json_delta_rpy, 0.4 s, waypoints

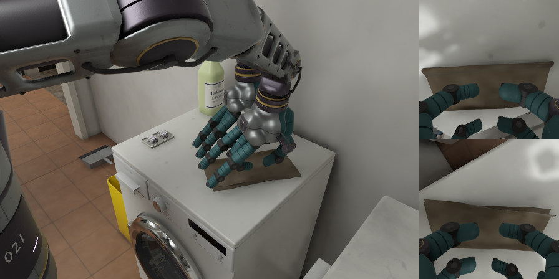R 691 356 906, -4 13 -99, -95 -33 0, 35, tips 0 -33 207, 37 164 207, 0 30 211, -37 164 206. L 670 457 907, 4 -12 -99, 98 19 2, 35, tips 0 33 208, 37 -164 207, 0 -30 211, -37 -164 206. Camera 541 -377 1506, 0 83 -56, 100 0 0

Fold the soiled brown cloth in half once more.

{"right": {"position": {"x": 7.7, "y": 3.7, "z": -53.6}, "rotation": {"roll": -0.1, "pitch": -0.2, "yaw": -0.4}, "thumb": {"thumb_x": 0.0, "thumb_y": -0.4, "thumb_z": 0.1}, "index": {"index_x": 0.0, "index_y": 0.3, "index_z": -0.3}, "middle": {"middle_x": 0.0, "middle_y": 0.1, "middle_z": -0.1}, "ring": {"ring_x": 0.0, "ring_y": -0.4, "ring_z": 0.3}}, "left": {"position": {"x": 1.9, "y": 2.3, "z": -55.0}, "rotation": {"roll": -0.4, "pitch": -0.1, "yaw": -0.4}, "thumb": {"thumb_x": 0.0, "thumb_y": 0.7, "thumb_z": 0.6}, "index": {"index_x": 0.0, "index_y": 0.5, "index_z": 0.9}, "middle": {"middle_x": 0.0, "middle_y": -0.1, "middle_z": -0.1}}}
